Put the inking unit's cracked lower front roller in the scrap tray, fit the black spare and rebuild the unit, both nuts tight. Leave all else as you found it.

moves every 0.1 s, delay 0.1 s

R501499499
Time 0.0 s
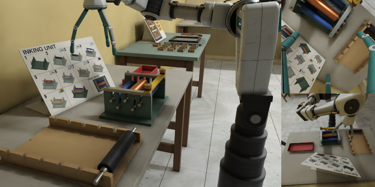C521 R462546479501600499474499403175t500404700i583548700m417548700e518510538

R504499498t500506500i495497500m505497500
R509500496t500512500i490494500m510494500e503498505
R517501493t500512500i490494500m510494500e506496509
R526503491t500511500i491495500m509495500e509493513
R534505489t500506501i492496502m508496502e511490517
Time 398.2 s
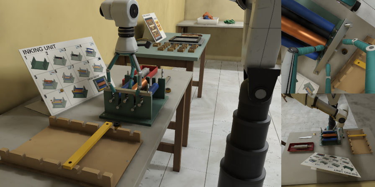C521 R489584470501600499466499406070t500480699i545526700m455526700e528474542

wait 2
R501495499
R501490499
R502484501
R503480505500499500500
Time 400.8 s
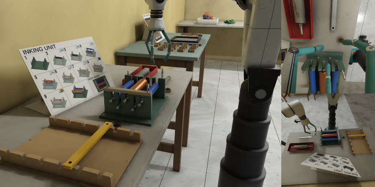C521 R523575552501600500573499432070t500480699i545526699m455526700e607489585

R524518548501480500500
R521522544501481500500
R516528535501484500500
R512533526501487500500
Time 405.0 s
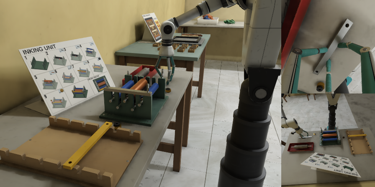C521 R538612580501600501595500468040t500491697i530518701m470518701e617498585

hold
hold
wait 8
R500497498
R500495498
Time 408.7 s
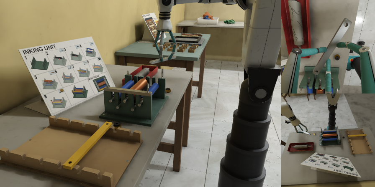C521 R530575566501600500561500421039t500490697i529517701m471517701e617494585

R485487470500522500500
R485486469500522500500
R485485469500522500500
R485485468500522500500
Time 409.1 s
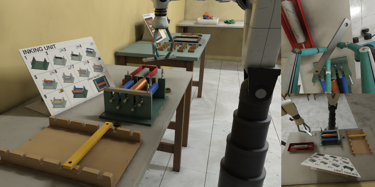C521 R525571557501600500541500409039t500490697i529517701m471517701e608491585

R486486468499522500500
R485489466499522500500
R482491465500522500500
R481495462500522500500
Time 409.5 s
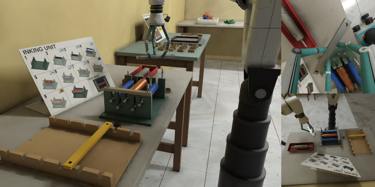C521 R518567544501600500510500401039t500490697i529517701m471517701e597488585

R481497460500522501500
R483499461499521501500
R484498464499520501500
R485499469500519500500e472493492
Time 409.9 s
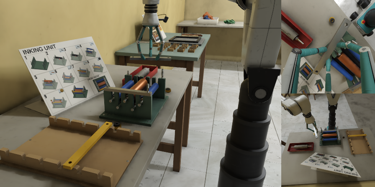C521 R512567532500600499487500401039t500490697i529517701m471517701e583486582

R487501473500516500500e475494492
R491504478500511500500
R495505483499507500500
R499506490
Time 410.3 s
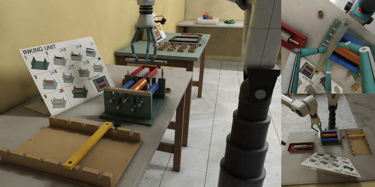C521 R507569523501600499469500405039t500490697i529517701m471517701e574484579

R500504495
R500502497500500501500
hold
hold
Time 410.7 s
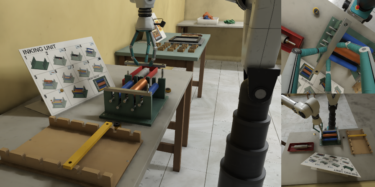C521 R507571522500600499467499406039t500490697i529517701m471517701e573485579

hold
R501499499
R502501499
R502503499
R501504498
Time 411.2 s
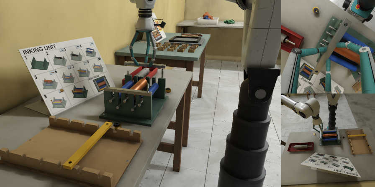C521 R507571522500600499467499406039t500490697i529517701m471517701e574485579

R500505498
R500505498
R500506498
R501506499
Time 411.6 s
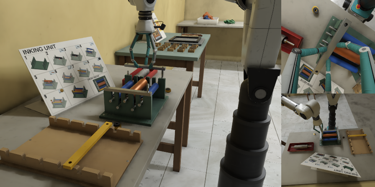C521 R507574522500600499467499406039t500490697i529517701m471517701e573486579

R501506499501501500500
R501506500
R501505499
R502503499
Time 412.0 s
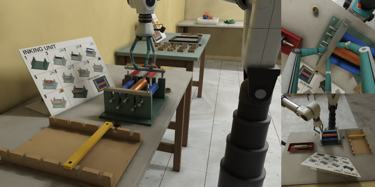C521 R507577522500600500467500406039t500490697i529517701m471517701e572487579

R502501499
hold
hold
hold
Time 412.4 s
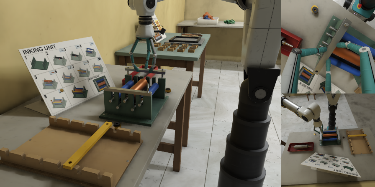C521 R507578522500600500466500406039t500490697i529517701m471517701e572487579

R501499499
R501501498
R501503499
R500504499
R500505499
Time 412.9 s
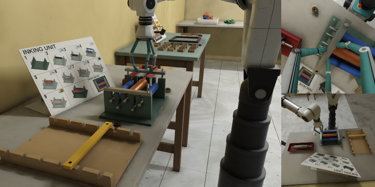C521 R507579522500600500466500406039t500490697i529517701m471517701e572488579

R500506499
R501507498
R501507498
R501505498
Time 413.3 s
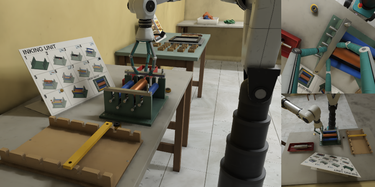C521 R507582522500600500466500406038t500490697i529517701m471517701e572489579

R501503498
hold
hold
hold
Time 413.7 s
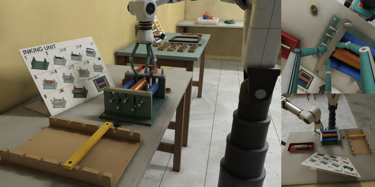C521 R507584522500600500466500406038t500490697i529516701m471517701e571490579

Rt500491500i515509501m484509501
Rt500493499i516509501
Rt500494498i516509501m484509501
R501500499t500492500i514509499m487509499
Rt500493502i508505498m492505498
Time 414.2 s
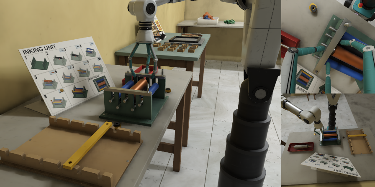C521 R507584522500600500466500406067t500483696i545525702m455526702e571490579

Rt500495503i504503498m496502498
R500499499
Rt500500501
Rt500499501
hold
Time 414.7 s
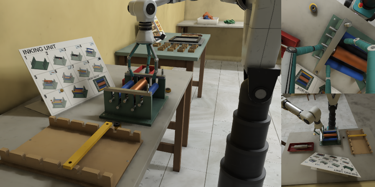C521 R507584522500600500466500406081t500475699i550529700m450529700e571490579

hold
R501494499
R501489498e503494501
R501483496
R500480493500499500500
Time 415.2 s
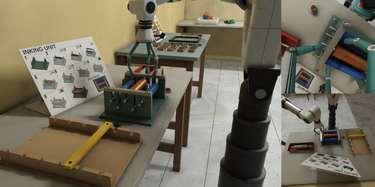C521 R507581522500600500466500406081t500475699i550529700m450529700e572488579

R496478488500495500500
R493479483500490500500
R490479475500485500500
R489480469500482500500
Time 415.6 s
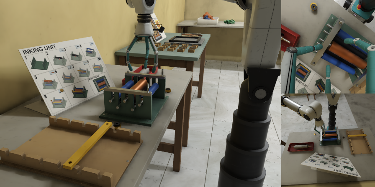C521 R505574516500600500476500403081t500475699i550529700m450529700e568485577

R488483461500480500500
R486487457500479499500e465491479
R483492454500479500500
R482496453500479500500
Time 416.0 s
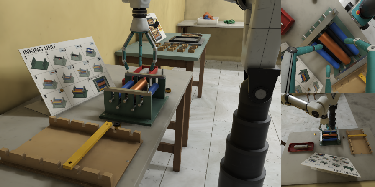C521 R499569502501600500502500400081t500475699i550529700m450529700e554482569

R482498451500478500500
R483499450500478500500
R483499450500478500500
R484499450500479501500
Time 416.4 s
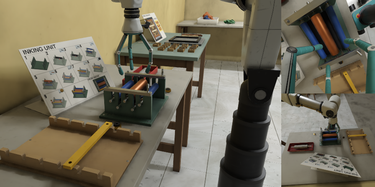C521 R492569485501600500529500404081t500475699i550529700m450529700e540482557

R484499450500479501500
R484500450499479501500e471501465
R483501450499479500500
R483503450500480501500
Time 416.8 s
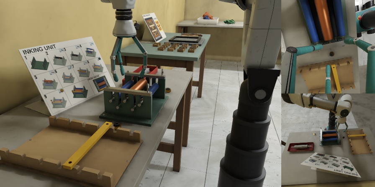C521 R485569465501600500556499417081t500475699i550529700m450529700e528482543

R483507449500481501500
R483508448500483501500
R483510448499485500500
R484511447499485500500
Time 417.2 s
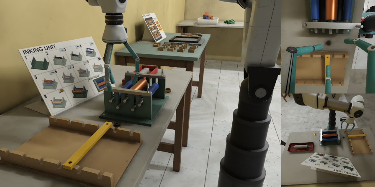C521 R478573446502600500572499431081t500475699i550529700m450529700e518485527

R483510446500485501500
R482508445500485501500
R481508445500485501500
R482509446500485501500
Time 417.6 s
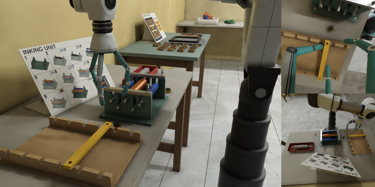C521 R471577427502600501584499446081t500475699i550529700m450529700e512489507

R484514452499486501500
R487519458499487501500
R490523469499489501500
R492525476500491501500
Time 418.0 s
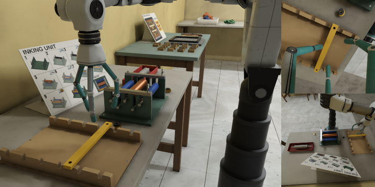C521 R467583414502600501591499459081t500475699i550529700m450529700e510495490

R494523483500493502500
R496519486500494501500
R498513490500495501500
R499509493
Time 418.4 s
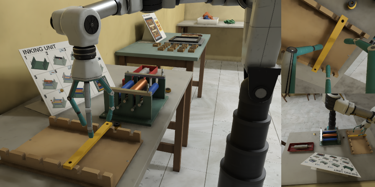C521 R465590408501600501594499466081t500475699i550529700m450529700e510500483

R499505497500498501500
hold
hold
hold
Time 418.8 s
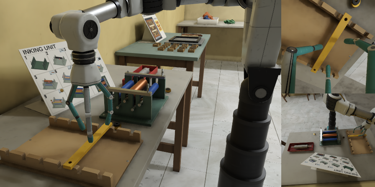C521 R464592408501600501595500468081t500475699i550529700m450529700e510501482

R501502500
R500506500
R500513502
R500517502
R500518502
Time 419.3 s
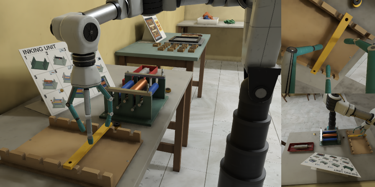C521 R464595408501600501595500468081t500475699i550529700m450529700e510504482

R500516501
R501512500
R502508499
hold
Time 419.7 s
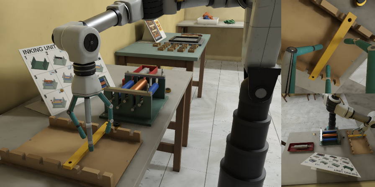C521 R464601409501600501595500468081t500475699i550529700m450529700e511507482

hold
hold
R500500499
R500501499
R501501499
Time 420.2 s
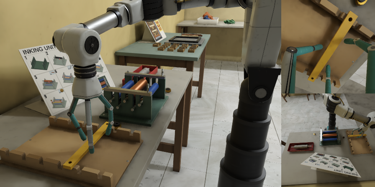C521 R464601409500600501595500468081t500475699i550529700m450529700e511507481

hold
hold
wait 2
Rt500508501i488493500m510494500
Rt500515497i485491500m515491500
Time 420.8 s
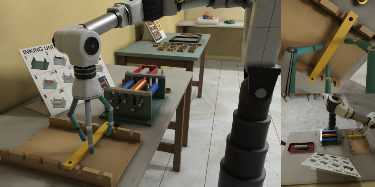C521 R464602409500600501595500468081t500476700i550529700m450529700e511507481

Rt500516496i486491500m515491500
Rt500516495i492495500m509495500
Rt500515495i493496499m507496499
Rt500515495i490493499m509493499
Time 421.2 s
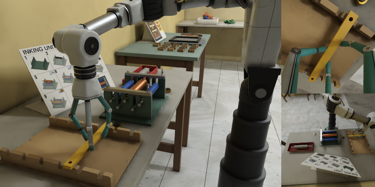C521 R464602409500600501595500468051t500490697i536523700m464523700e511507481

Rt500513495i488488498m511488498
Ri488485497m512484497
Ri490482497m510482497
Ri491481497m509480497
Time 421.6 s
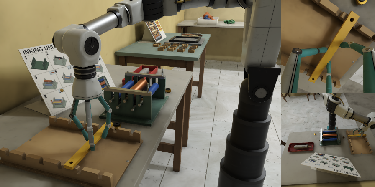C521 R464602409501600501595500468047t500491697i533522700m466522700e511507481

hold
hold
hold
hold
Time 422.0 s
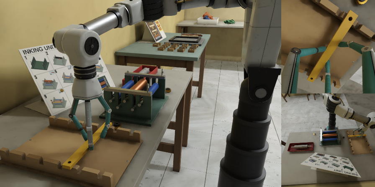C521 R464602409500600501595500468047t500487698i533519700m466518700e511507481

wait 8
R501498500
R501496501
R501493501
R501489501
R501486500
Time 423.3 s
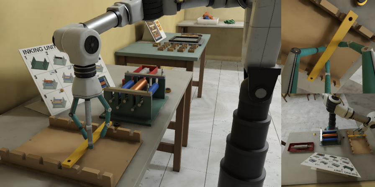C521 R464600409500600501595500468047t500487698i533519700m466518700e511506482

R501484500
R501482499
R501481498
R500481498
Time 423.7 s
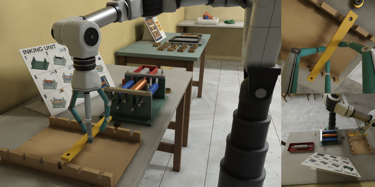C521 R464595409500600501595500468047t500487698i533518700m466518700e510503483

R500483498
R501489499
hold
hold
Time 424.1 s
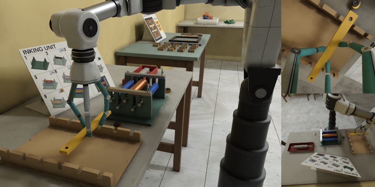C521 R464590409500600501595500468046t500487698i533518700m466518700e510501483

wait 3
R501498500
hold
hold
R502496501
R503493503
R505488506
R507483508
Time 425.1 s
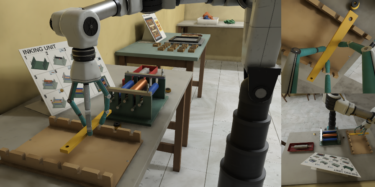C521 R464589409500600501595500468046t500487698i533518700m466518700e510499485

R510477510
R512472511
R512466513500499500500
R514464514
